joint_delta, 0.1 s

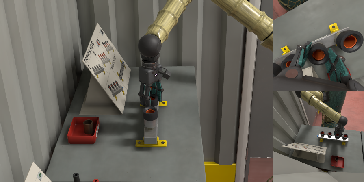R joints 136 34 45 98 -54 -73 -73, 757 -193 994, 0 0 -100, 89 45 0, 54. Torso joints 496. Camera 1277 1266 1918, -26 -83 -50, -94 32 -4

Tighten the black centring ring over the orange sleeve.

R521480463499530522697490
